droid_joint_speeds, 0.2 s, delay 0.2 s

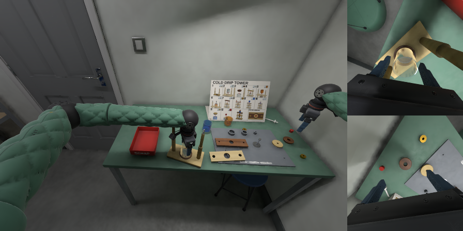R joints 4 73 4 89 72 -97 -45, 621 -820 150, 0 0 -100, -68 73 0, 110. L joints 78 17 -97 111 75 -84 13, 588 -136 84, 1 0 -100, 99 13 1, 76. Torso joints 679. Base. Camera 147 -17 688, 76 -9 -64, -12 -99 0

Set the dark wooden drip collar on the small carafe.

[0.00, 0.00, 0.00, 0.00, 0.00, 0.00, 0.00, 0.00, 0.08, 0.01, 0.09, 0.06, 0.11, -0.08, 0.02, 0.31, 0.000, 0.000, 0.000, 0.00]
